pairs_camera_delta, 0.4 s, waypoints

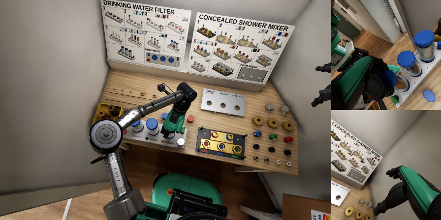R 489 -77 608, 7 12 99, 25 -96 10, 96, tips 15 -12 123, 21 106 124, 4 106 125, -13 107 122, -28 104 102. L 19 77 870, 1 32 95, 48 -83 28, 49, tips 15 -14 124, 24 -77 125, 7 -78 126, -10 -43 56, -22 -42 51. Base. Camera 1023, -1 -32 -95

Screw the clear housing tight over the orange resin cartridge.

R: position x=+0 y=+0 z=+0 | L: position x=+2 y=+0 z=+0 rotation rx=-0.2 ry=-5.1 rz=-15.1 grip=+8 thumb thumb_x=+0 thumb_y=+5 thumb_z=+0 index index_x=+0 index_y=-6 index_z=+0 middle middle_x=+0 middle_y=-5 middle_z=+0 ring ring_x=+0 ring_y=+0 ring_z=+1 little little_x=+1 little_y=+1 little_z=+1 | base forward=+0 left=+0 turn_left=+0.0
